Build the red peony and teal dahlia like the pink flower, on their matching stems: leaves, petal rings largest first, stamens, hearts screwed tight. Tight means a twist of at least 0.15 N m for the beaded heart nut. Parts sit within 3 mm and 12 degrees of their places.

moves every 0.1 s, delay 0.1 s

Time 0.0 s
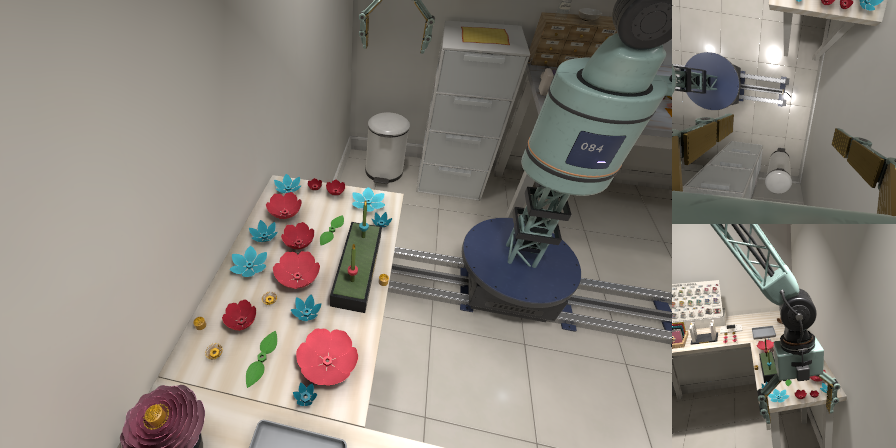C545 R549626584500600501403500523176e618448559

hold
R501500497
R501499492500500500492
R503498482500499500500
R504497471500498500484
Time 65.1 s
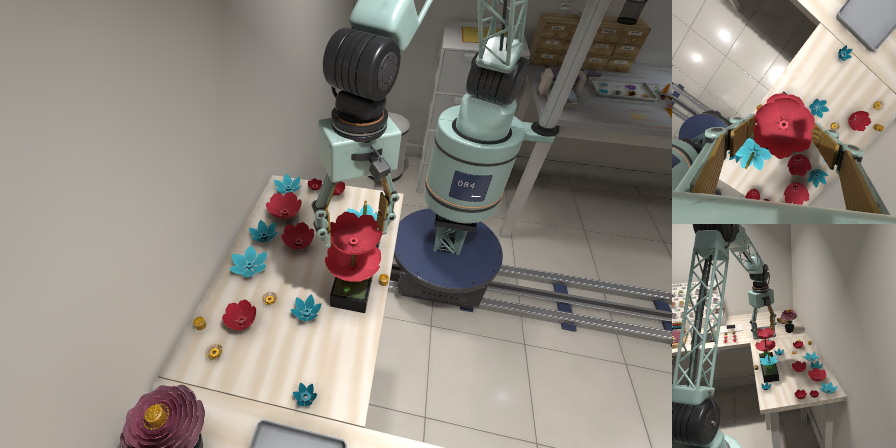C545 R512645393500600501405500470108e572497473

R500505500
R500507500
R500507500
R500507500
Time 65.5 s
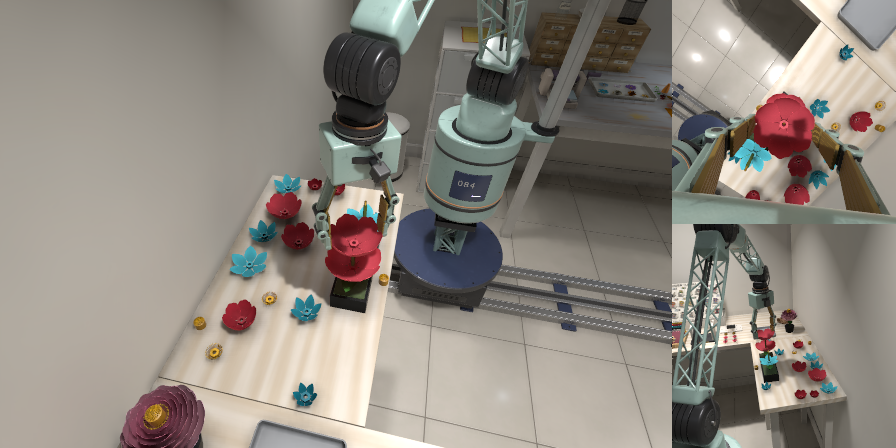C545 R512647393500600501405500470108e571498472

R500507500
R500507500
R500505500
R501505500
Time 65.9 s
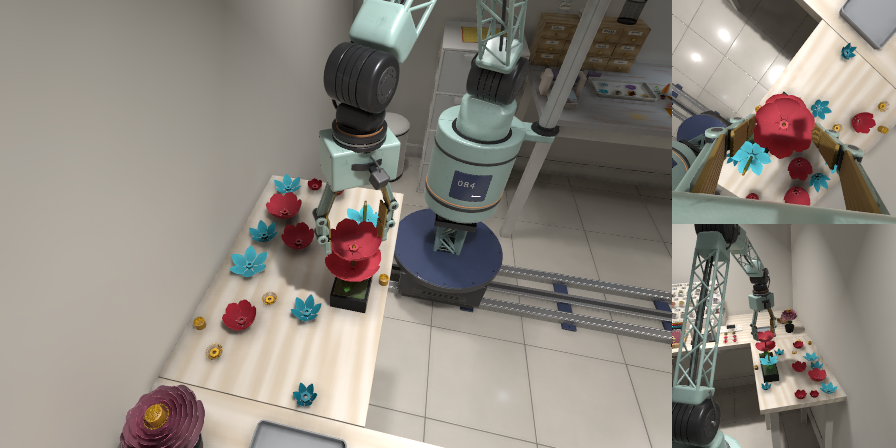C545 R512650393500600501405500470108e570498471

R500504500
hold
R500501501
hold
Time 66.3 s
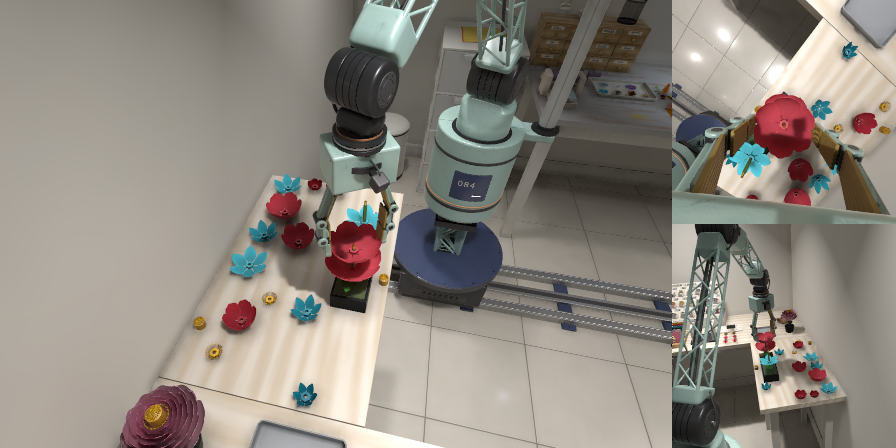C545 R512651393500600501405500470108e570499470

hold
hold
R500501500
R500504500
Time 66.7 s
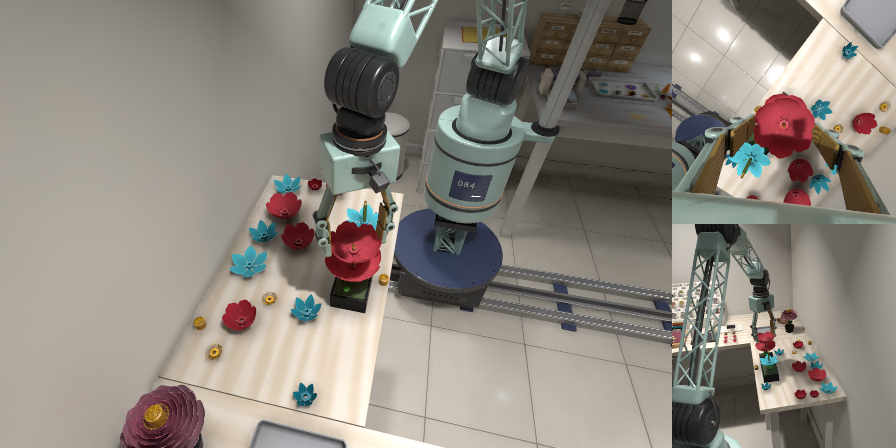C545 R512652393500600501405500470108e570499470

R500508500
R500511500
R500513500
R500515500
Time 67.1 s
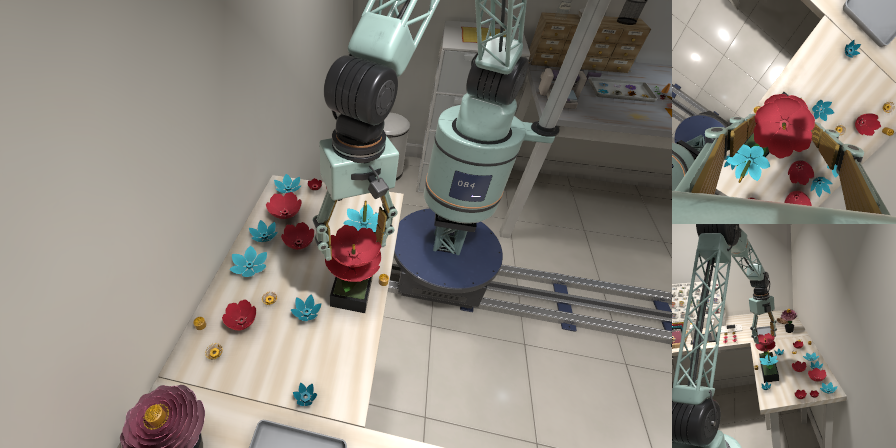C545 R512656393500600501405500470108e569500468

R500514500
R500511500
R500507500499500500500
R500505500
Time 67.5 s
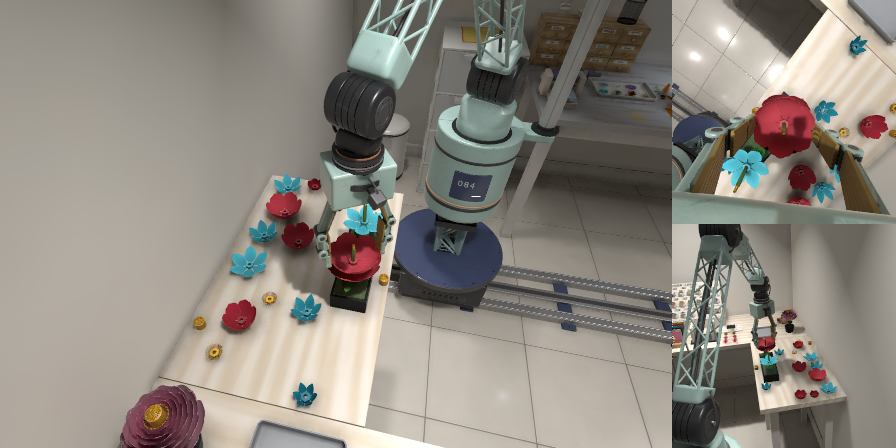C545 R512661393500600501405500470108e567502466

hold
hold
hold
R500500500500500500514
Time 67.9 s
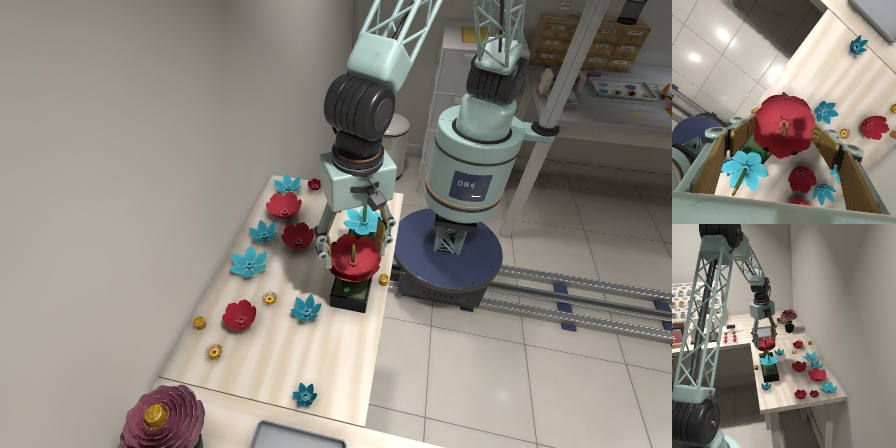C545 R512662393500600500405500470108e567502466

R500500500500500500512
hold
hold
hold
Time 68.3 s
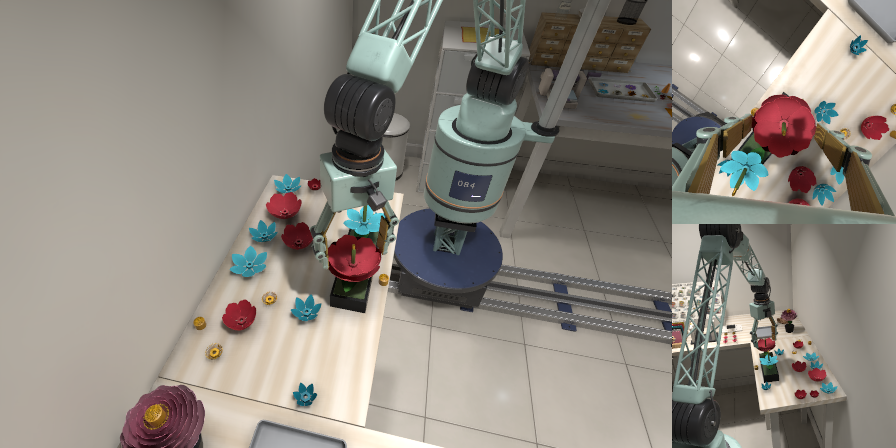C545 R512662393500600500405500470121e567502466

hold
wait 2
R501495500
R501488500
R500479499
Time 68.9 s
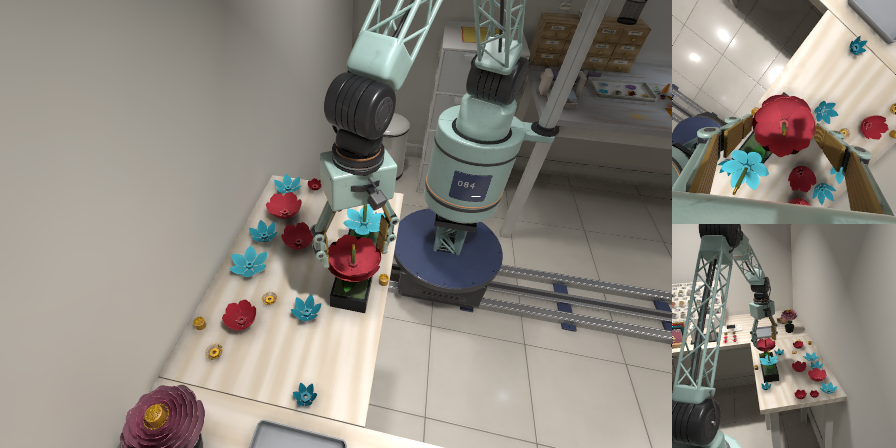C545 R513659393500600500405500470121e568501467

R499475499
R495478502500503500500
R489486504499506500503
R481494506499510499500
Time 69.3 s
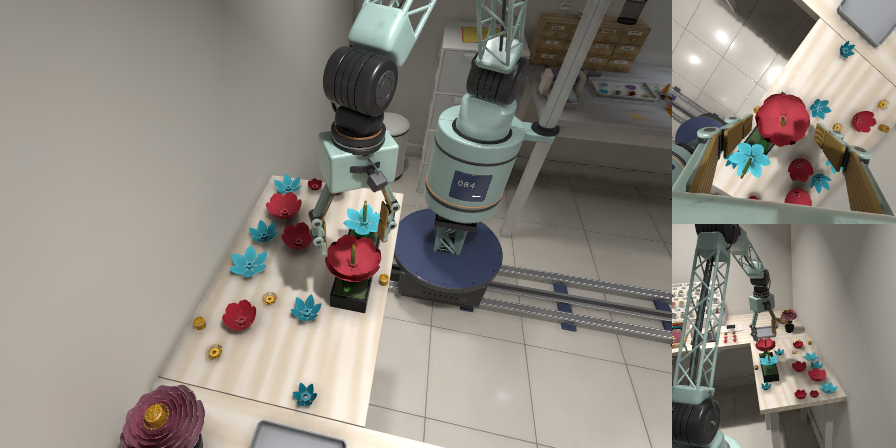C545 R510650394499600499403499474122e570498472

R476499509498513499494
R471502510498515499500
R469501511497517500490
R468501510497517500500
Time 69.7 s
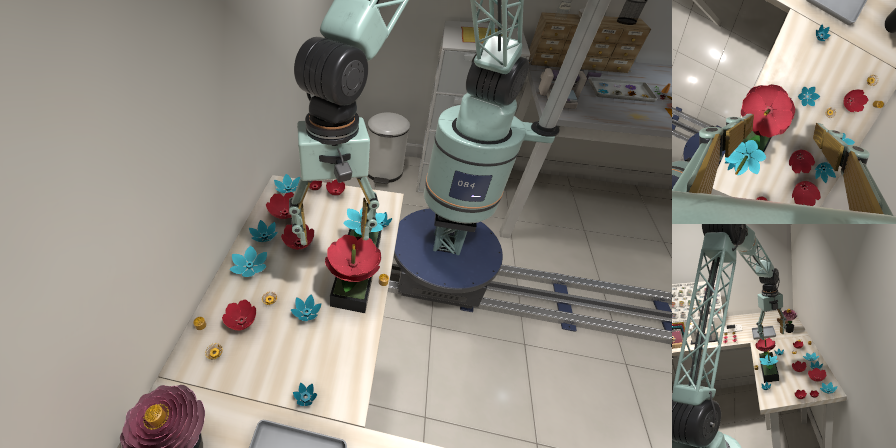C545 R498650398501600496400501497114e563500474

R469501511497517501500
R470502510497517501500
R471501510497517502496
R470500510498517502500
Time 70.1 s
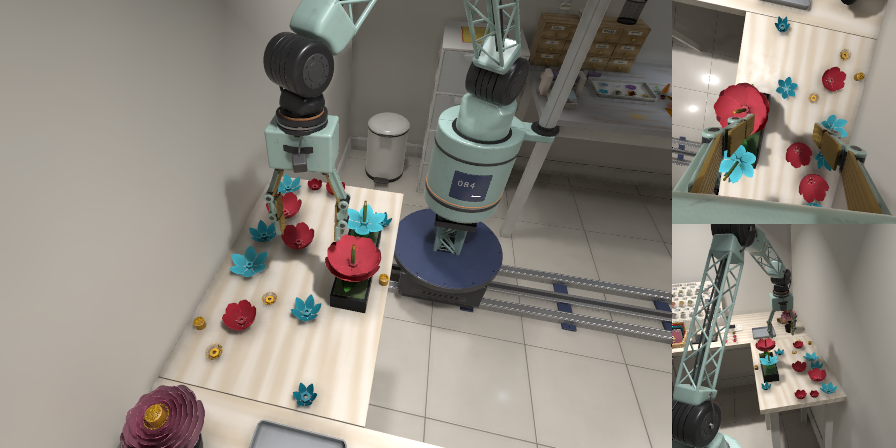C545 R485651402499600492403501523110e556501478

R470499510498517502500
R469499511497517502500
R470500511497517503496
R469505510498517503500
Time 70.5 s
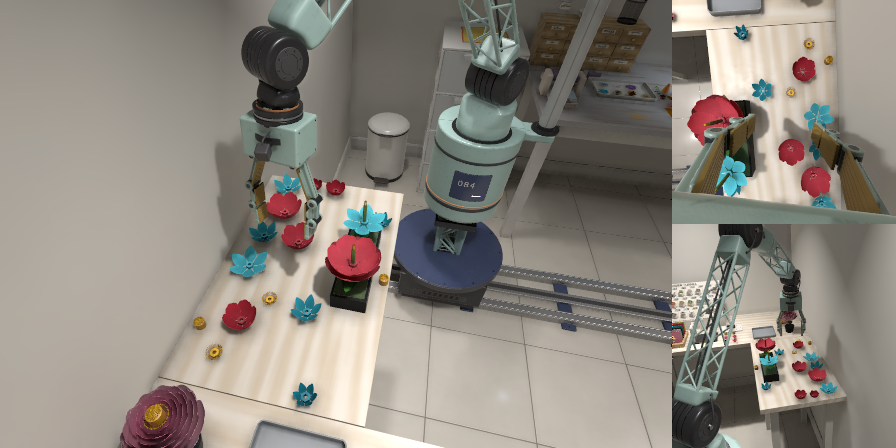C545 R472650407495599489412501548106e551502481

R469511509498517503500
R468519510498517503500
R469526510498517503496
R470533509498516503500
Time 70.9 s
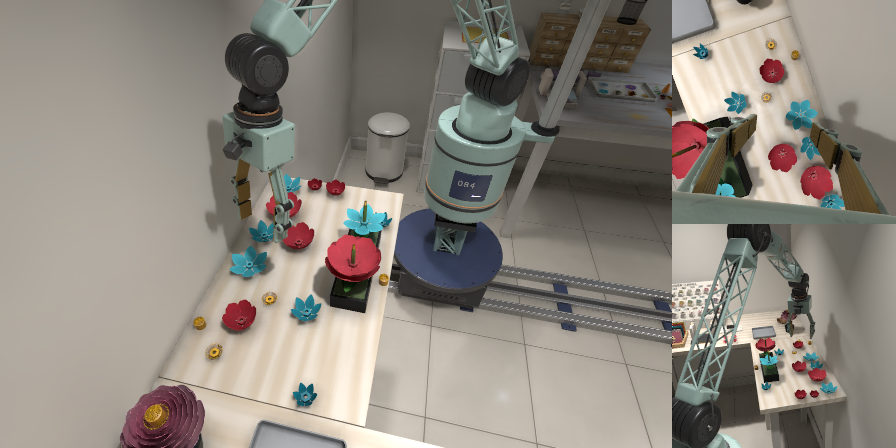C545 R458658411490599488427501569102e543507481

R473537509498515504500
R480538507499512504500
R487539504499509503500
R493540502
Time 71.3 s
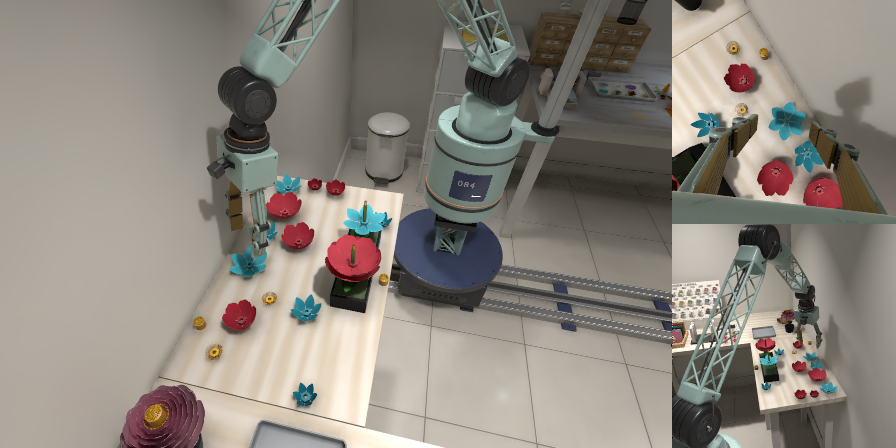C545 R449675413486598488442501581102e534516477

R497538501500502502503
R500534500500501502503
R501528500500500502503
R501519500500499501497
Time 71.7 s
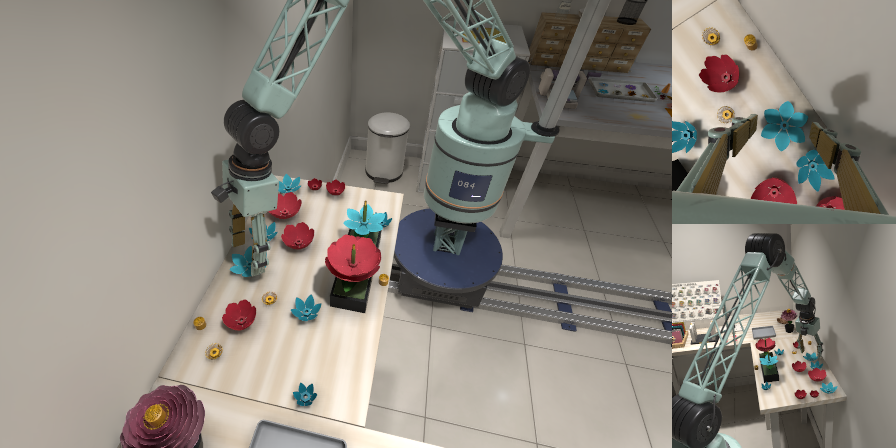C545 R448690414484598488443500582105e529523473

R501511500
R500505500
R500502500
hold
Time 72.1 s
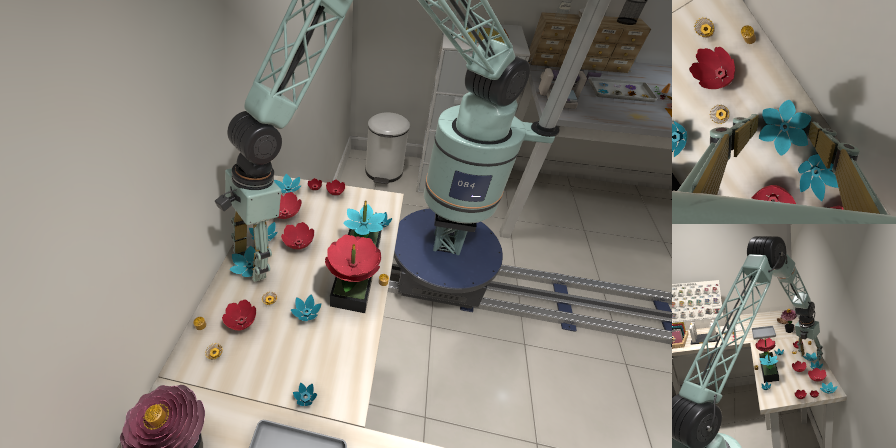C545 R448693414484598488443500582100e527525472

hold
hold
hold
R500500500500500500496
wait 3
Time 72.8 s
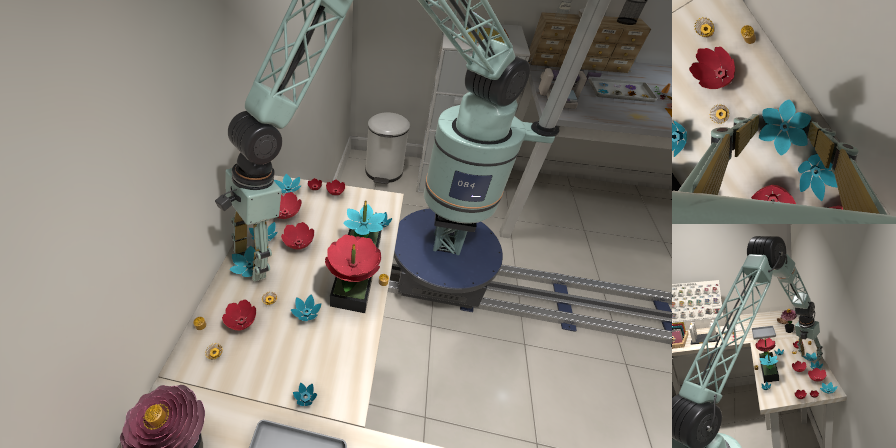C545 R448693414484598488443500582096e528525472

R500500500500500500490
hold
hold
hold
R500500500500500500494
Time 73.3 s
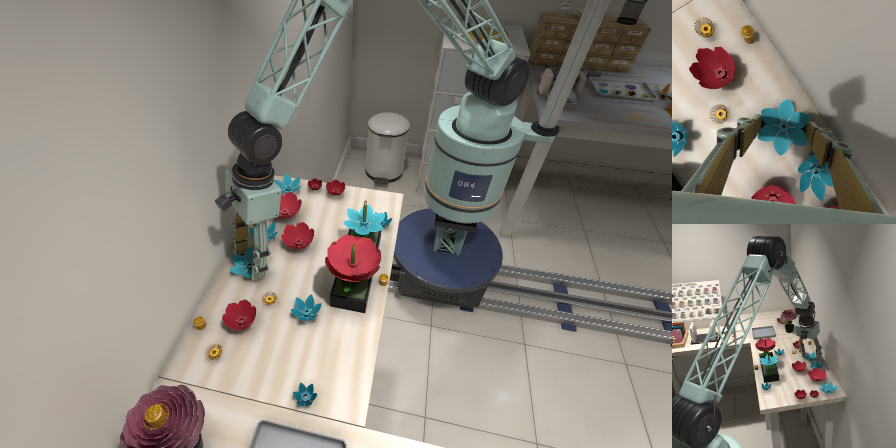C545 R448693414484598488443500582088e528525472

hold
hold
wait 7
R500496500
R500491500
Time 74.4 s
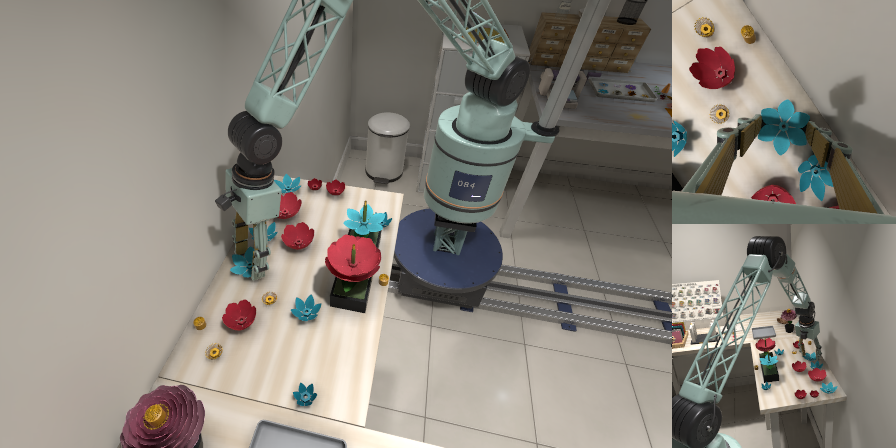C545 R448692414484598488443500582088e528524472

R501483500
R503476500
R509466502500499500500
R516460503
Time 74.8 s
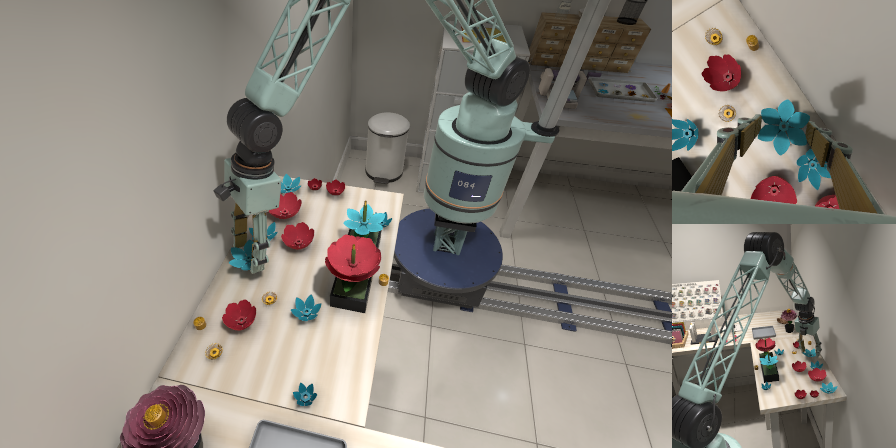C545 R450682414483598488442500582088e533518476

R525459505500498499500
R531460506501497499500
R534460507501497499500
R536459508501497498500
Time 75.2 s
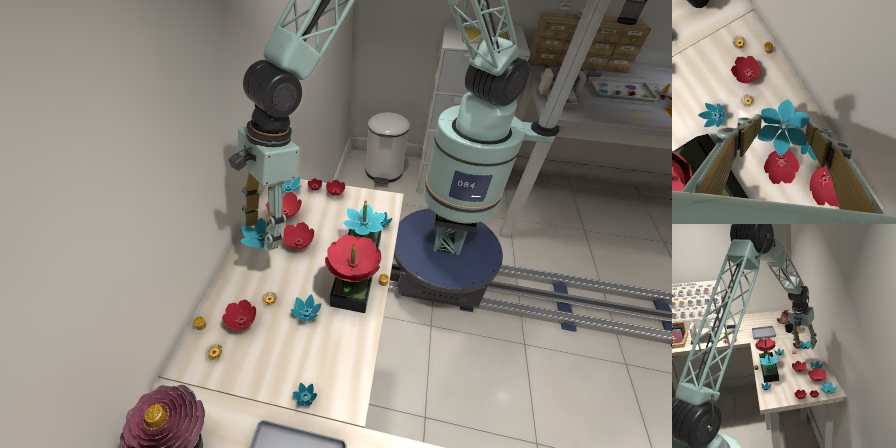C545 R462664417482597487439500580088e547504483

R536462508501497498500
R536467507501497498500
R535477507501497498500
R535485508501496498500
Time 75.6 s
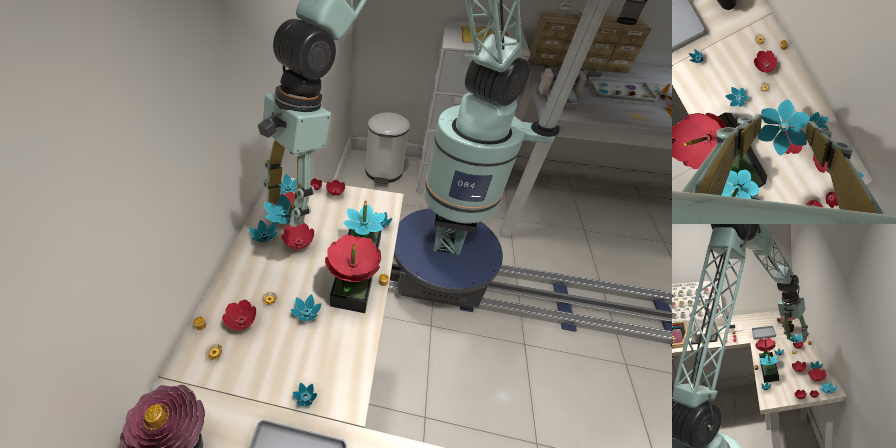C545 R478649421483597486436500577088e562492491

R536494507501496498500
R537499506501497498500
R536502506501497498500
R536501508501497498500
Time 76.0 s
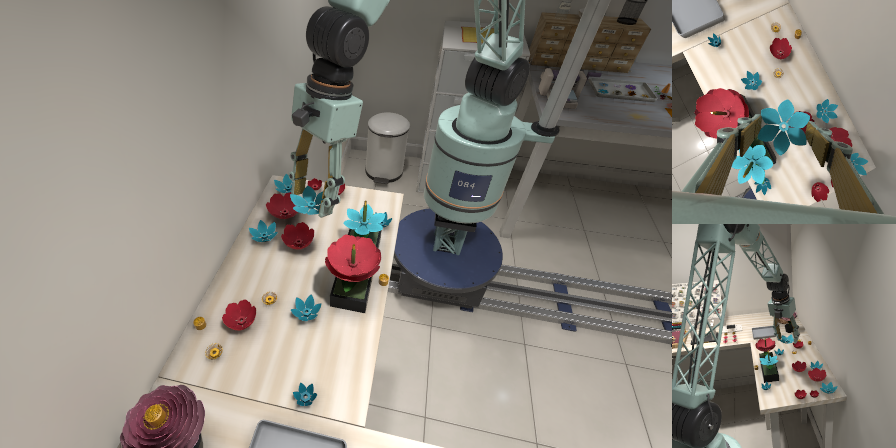C545 R494648424484598486432499573088e572487496

R537500508500497498500
R537499508500496498500
R537499508501496498500
R535500507501497498500
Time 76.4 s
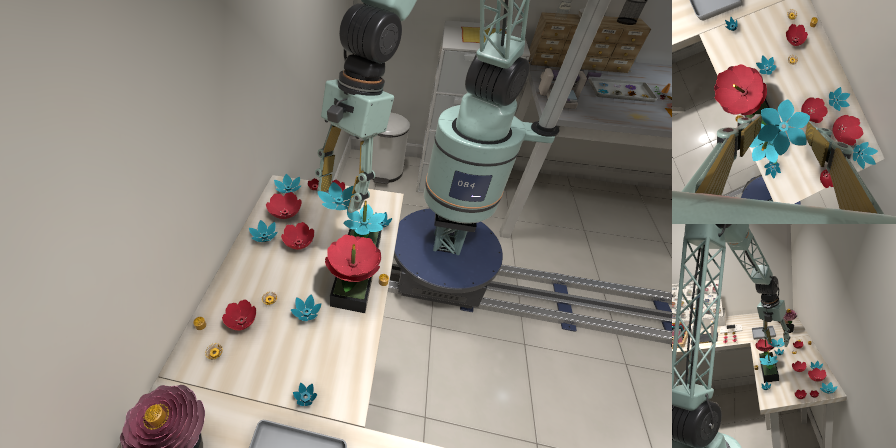C545 R510648427485598485428500570088e582482500

R530501506501497498500
R524502504
R516502503500499499500
R509501502500499499500
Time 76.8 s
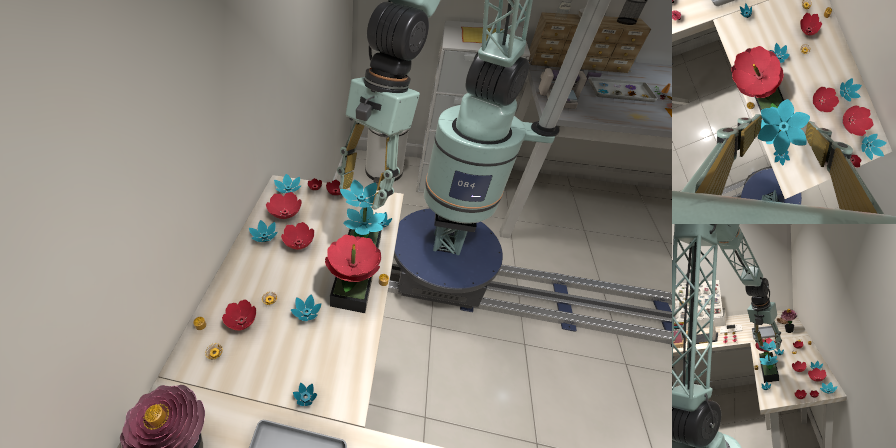C545 R520648430485598485426499568088e587480503

R504500501
R501500500
hold
hold
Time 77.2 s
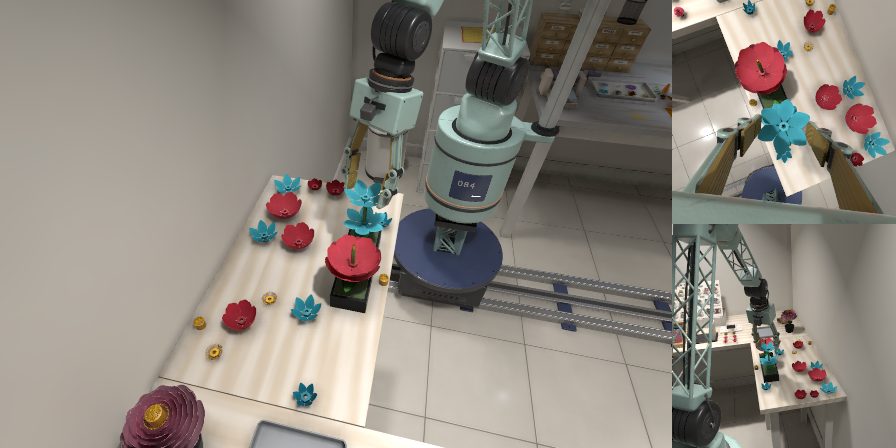C545 R521648430486598485426500567088e587480503

hold
R501501500
R501502499
R500504499
R500506500
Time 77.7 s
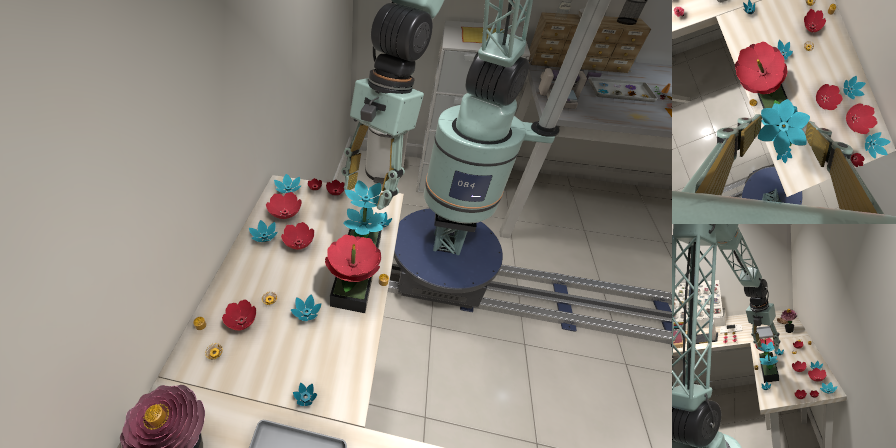C545 R522649430486598485426500567088e587480502

R500507500
R500508500
R501508500
R501507500
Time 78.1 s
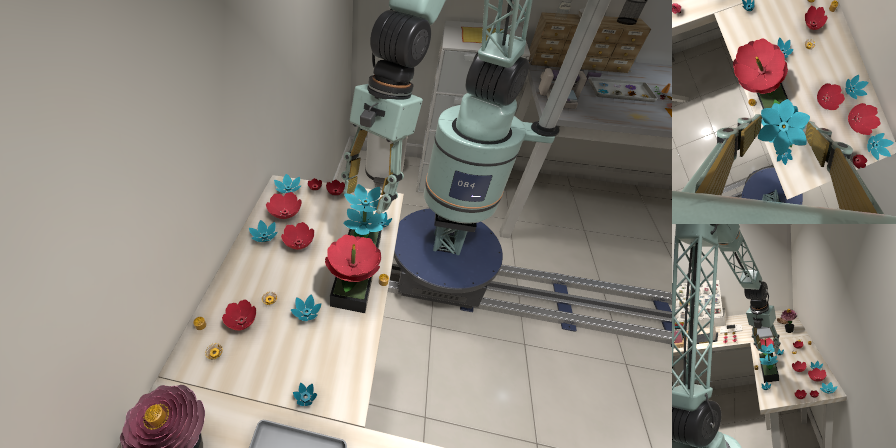C545 R522652430486598485426500567088e585481500

R500506500
R500506500
R500507499
R500505499
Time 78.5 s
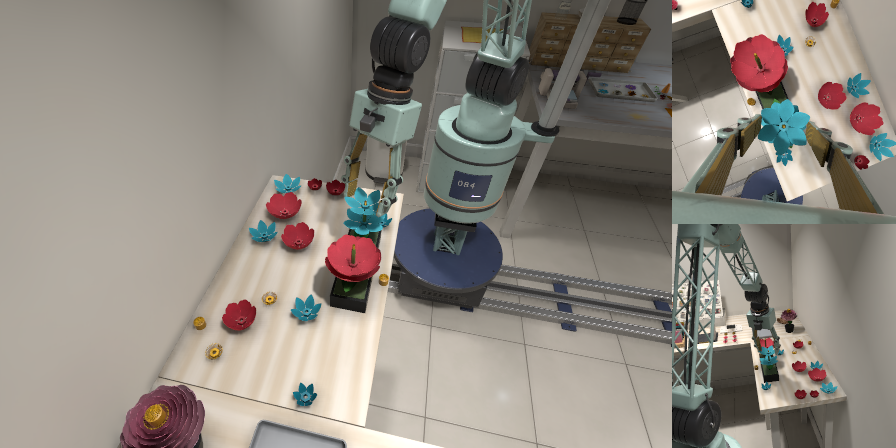C545 R522655430486598485426500567088e584482499

R500503499
hold
hold
hold
R500502499
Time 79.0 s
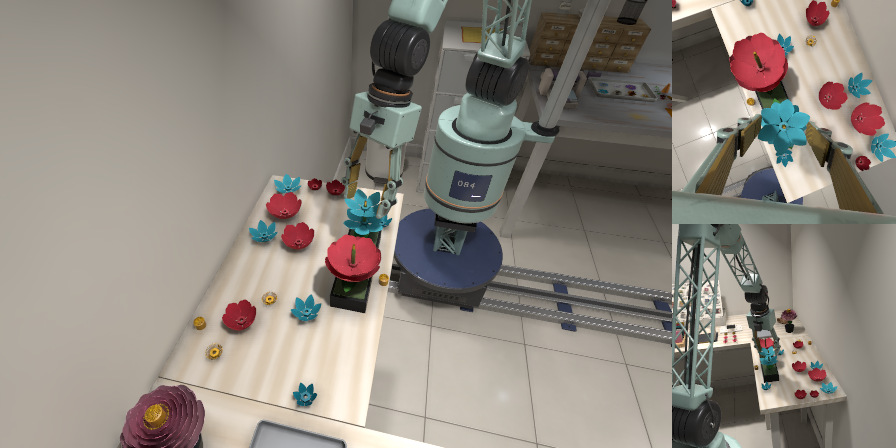C545 R522656430486598485426500567088e584482498

R500504500
R500507500
R501510500
R501513500
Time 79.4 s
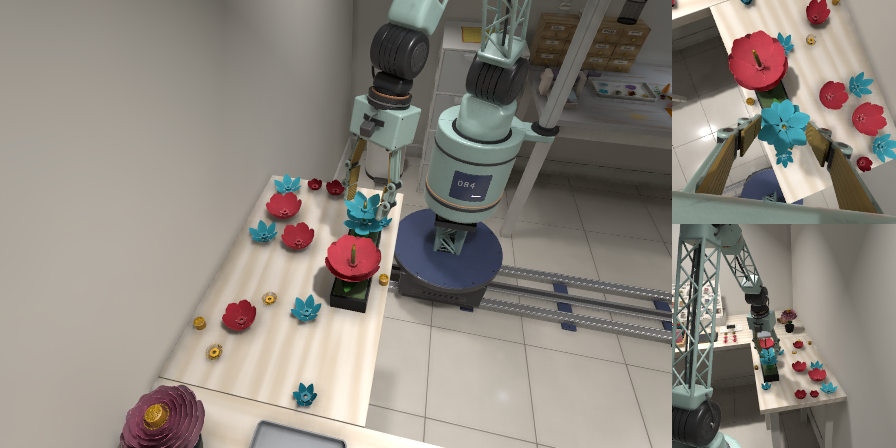C545 R522658430486598485426500567088e582483497

R501514499
R501513499
R501512499
R500509499
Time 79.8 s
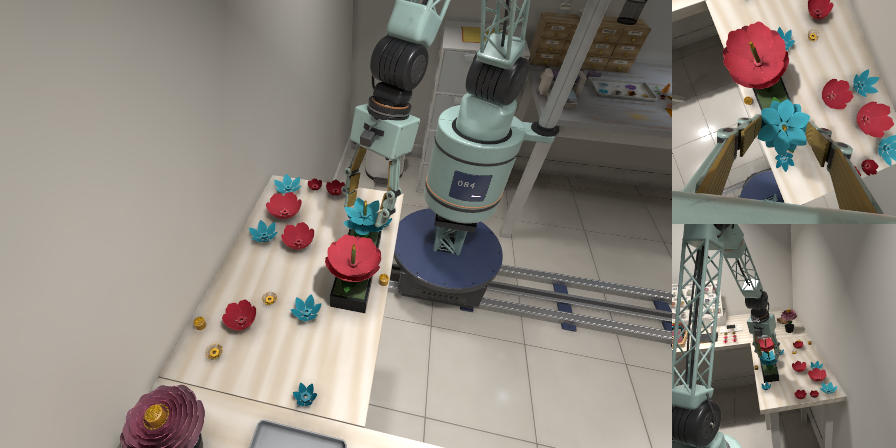C545 R522664430486598485426500567088e579485493

R500505499
hold
hold
hold
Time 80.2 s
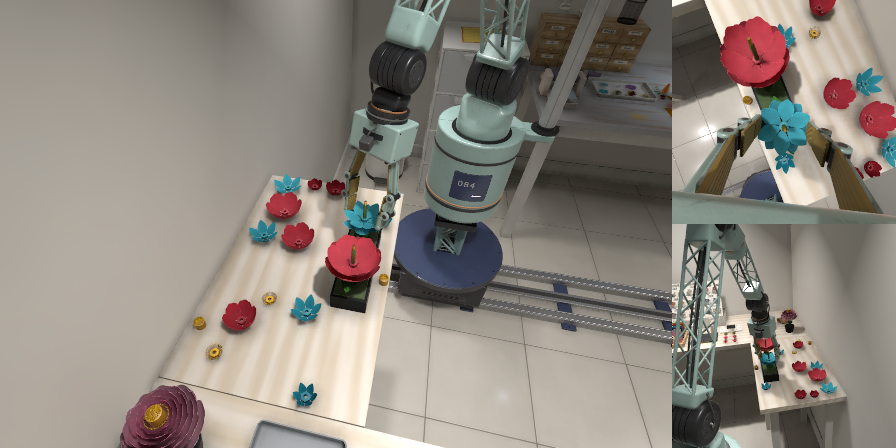C545 R522665430486598485426500567088e578486493

R500500500500500500514
R500500500500500500512
hold
hold
hold
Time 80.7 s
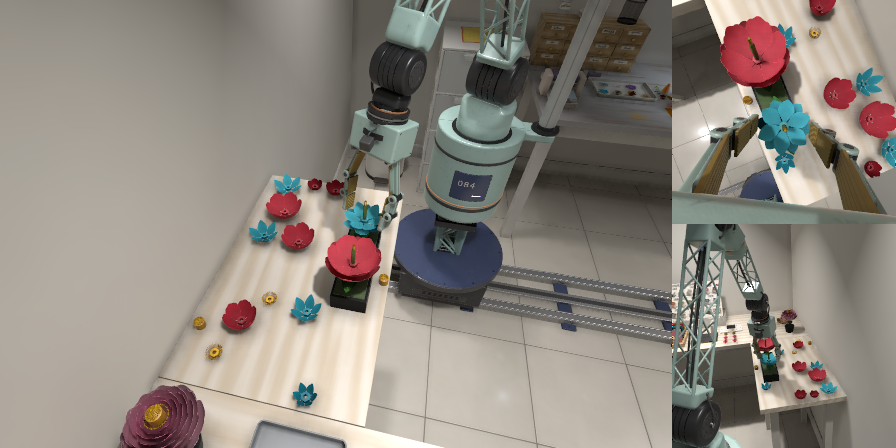C545 R522665430486598485426500567100e578486492

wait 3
R500496499
R500491499
R501482500
R500475501
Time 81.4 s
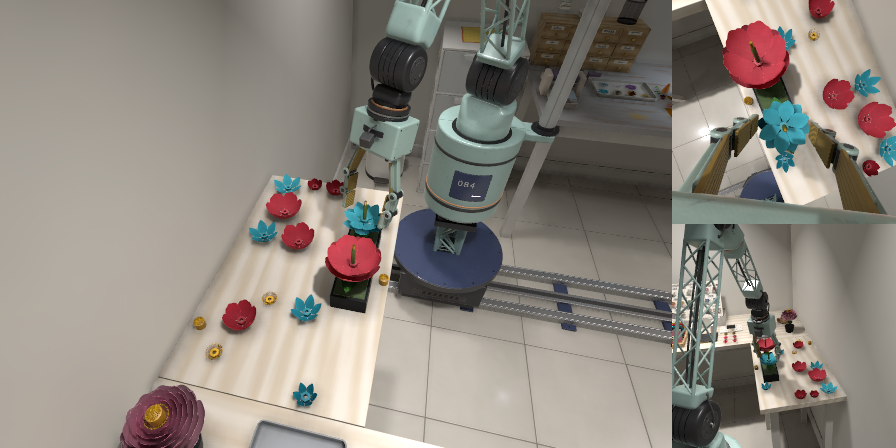C545 R522661429486598485426500567100e581484495

R499471502
R496473502500499499500
R491481505501498499500
R485490509501497499505
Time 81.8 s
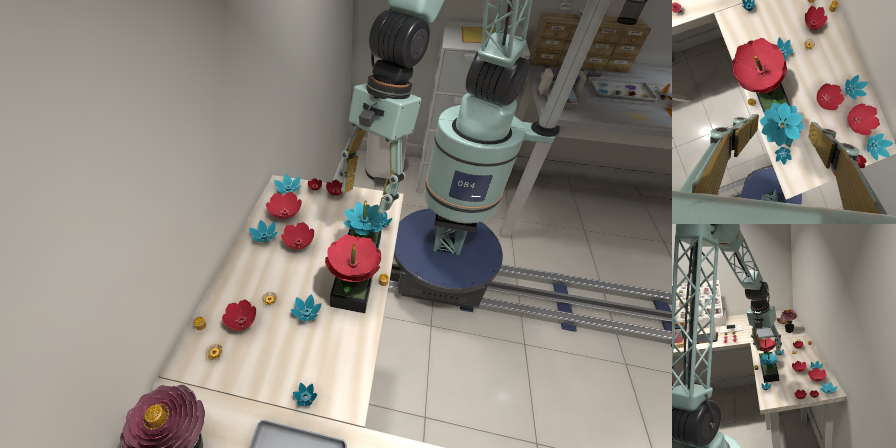C545 R520650431487598485425500566100e586480502

R476497514502496498500
R469500518503495498504
R465502521503494498500
R464502524504494498500
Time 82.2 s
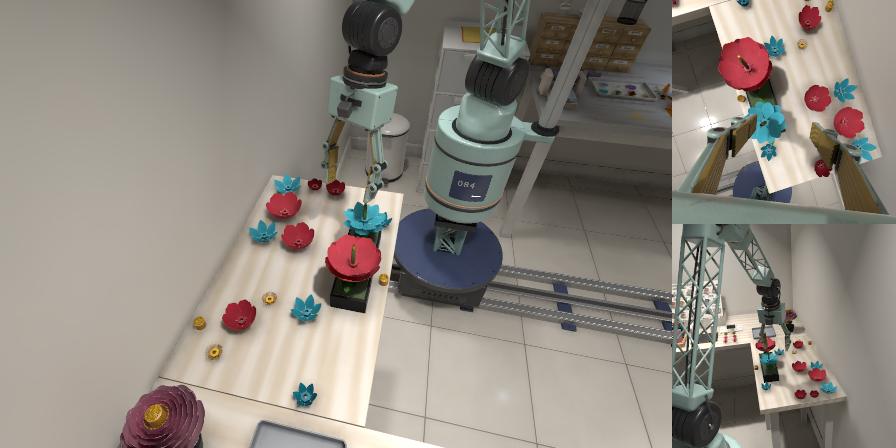C545 R508649438492599487420501560104e578482504

R463501525504493498500
R463503523504493499503
R463507524504494499500
R463514523505494499505
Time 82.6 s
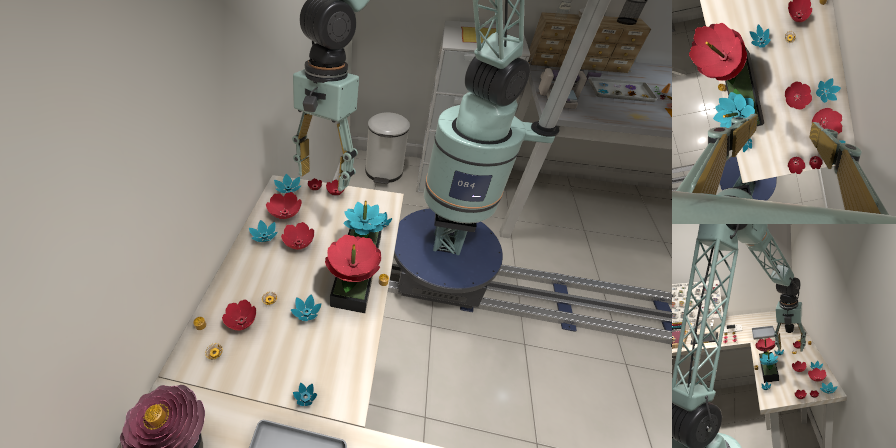C545 R491650449497600491414502551104e566486505

R462522522505494500500
R463528521505494500506
R464533522505494500500
R466534521504494501500
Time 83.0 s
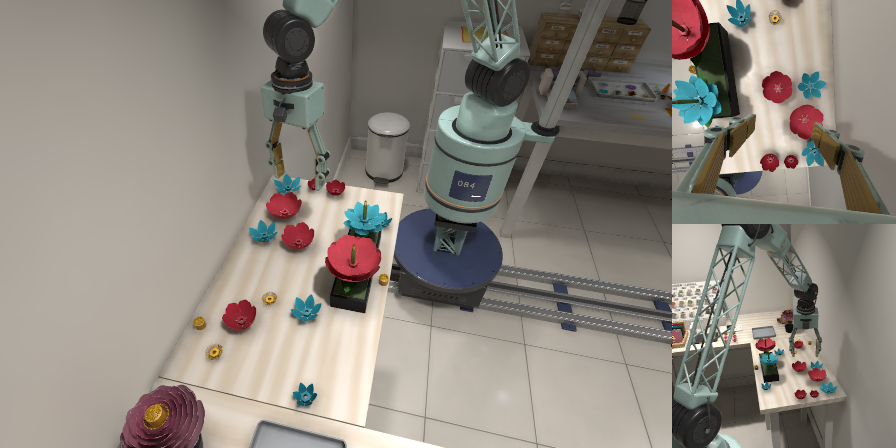C545 R475661458501600497409502542110e549495502

R472535517503495501500
R480536513503496502500
R488536508502498502500
R495534504
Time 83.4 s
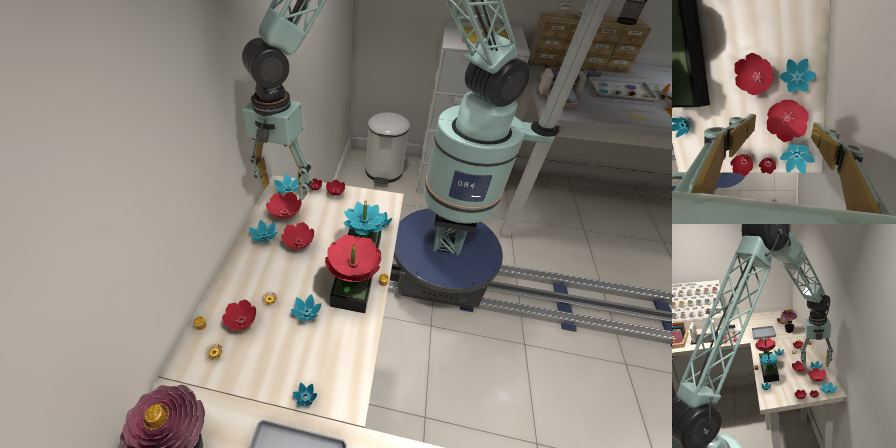C545 R465677464502600500407502537110e535505500

R498530501501500502500
R500524498
R500515498
R501510499
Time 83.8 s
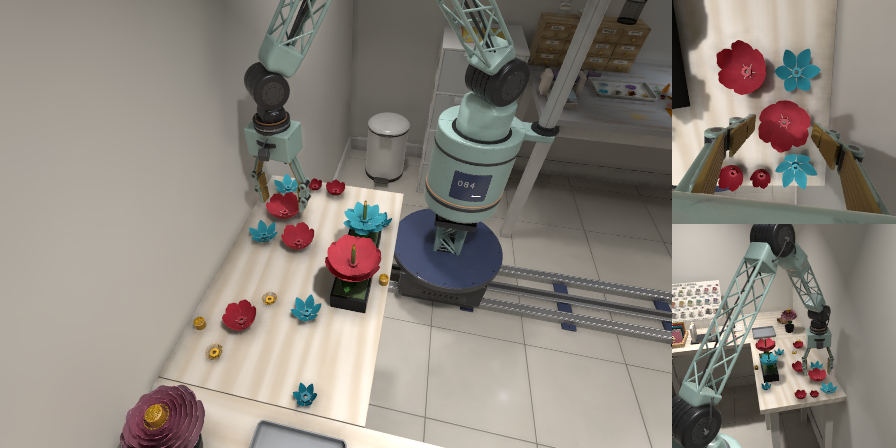C545 R465687464501600501407501536110e529510496

hold
R500501500
hold
hold
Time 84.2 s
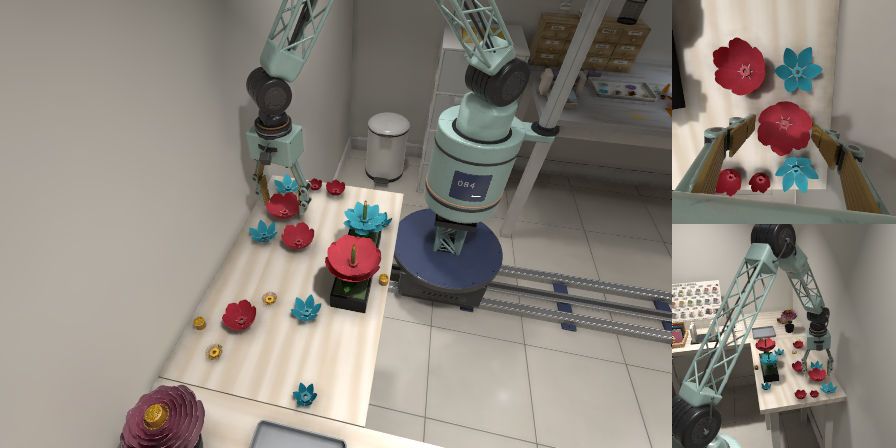C545 R465689464500600501407500537110e529511496

R500500500500500500497
hold
R500500500500500500486
hold
hold
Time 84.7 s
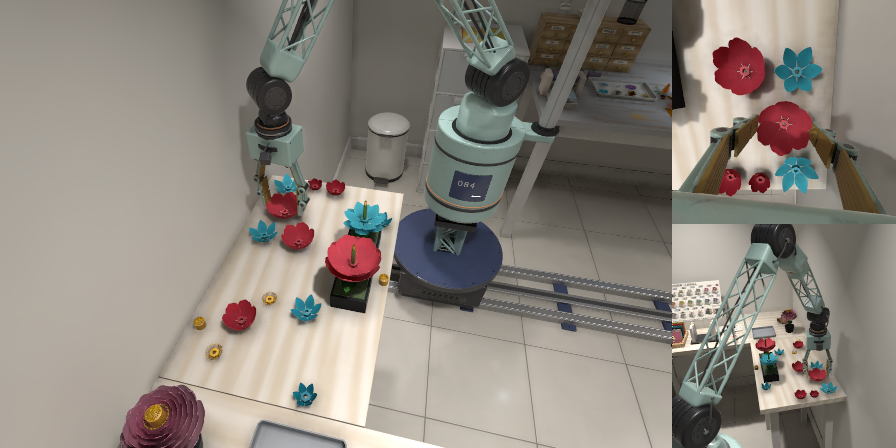C545 R465689464500600501407500536097e529511496

hold
R500500500500500500494
hold
hold
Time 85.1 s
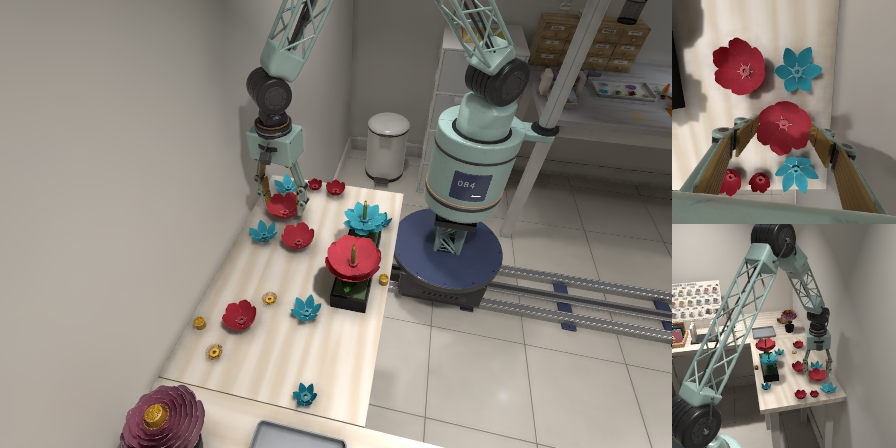C545 R465688464500600501407500536097e529511496

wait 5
R501497500
R501492500
R500484500
R500477499
R503470495
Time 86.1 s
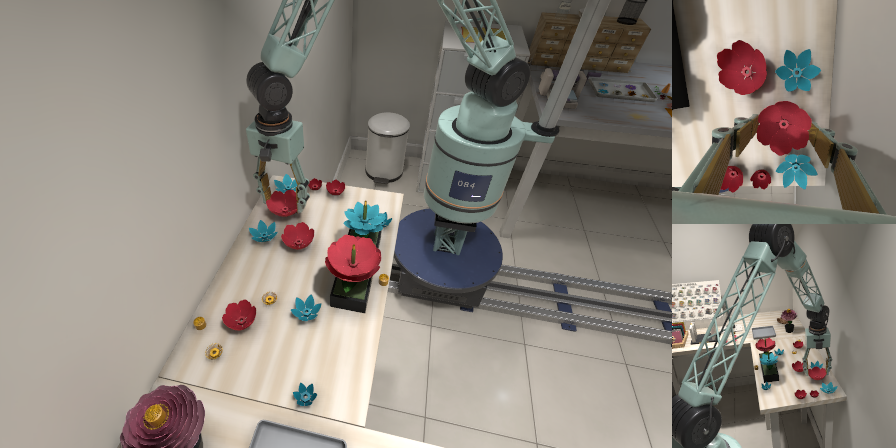C545 R465684464500600500407500536097e533507498

R507465489500499500500
R512461482
R515459477500498499500
R517460473
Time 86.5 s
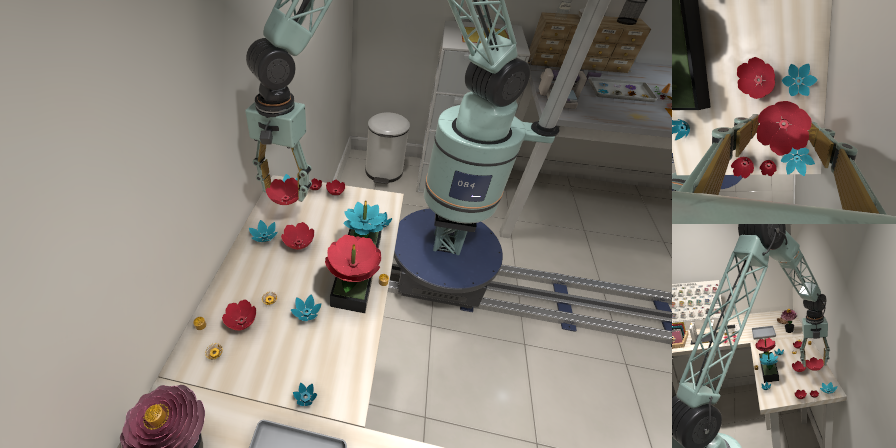C545 R469668458499600500406499535097e545499499

R518463471500498498500
R519465470500498499500
R519467470500498499500
R520473471500498499500
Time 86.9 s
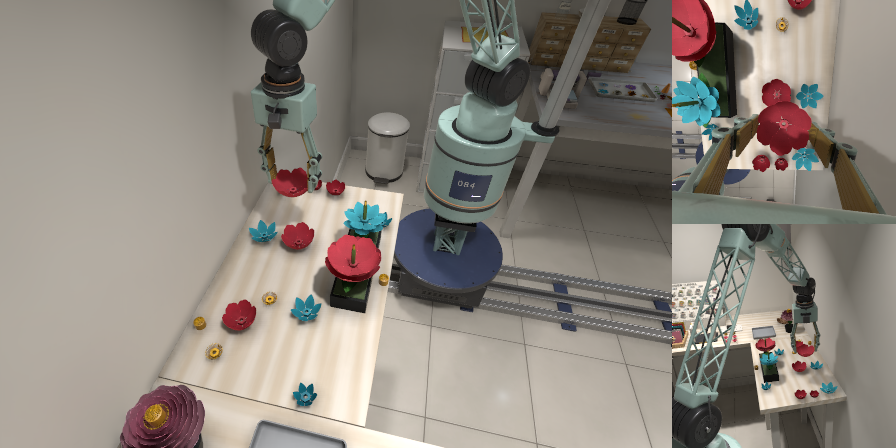C545 R477651446499600501406499533097e556493497

R519481471500498498500
R519489471499498498500
R519496470499498499500
R520500470499498499500
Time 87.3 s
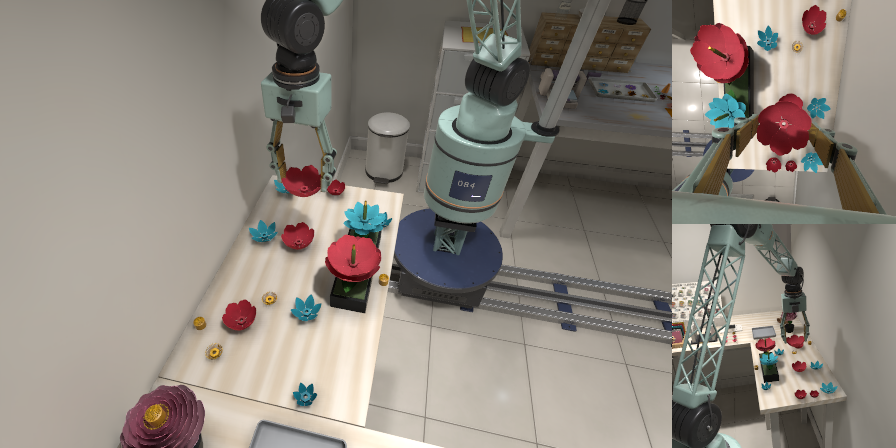C545 R486643433499600501405499530097e562492493

R521501470499498499500
R521501470499498499500
R520500470499498499500
R518500471499498499500
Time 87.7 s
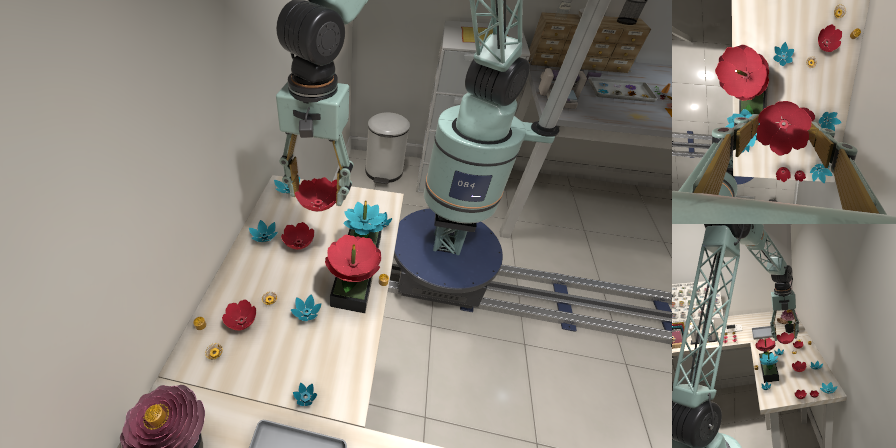C545 R495643420500600502404499527097e566493486

R518500471499498499500
R519501471499498500500
R519501472499498500500
R519500473499498500500
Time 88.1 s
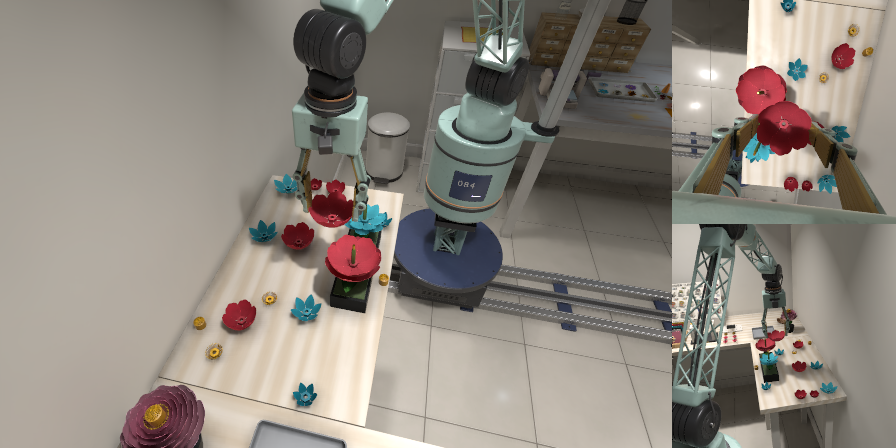C545 R503644407500600502403499525097e569495479

R518499474498498499500
R517500476499498499500
R514501481
R509501487499499499500
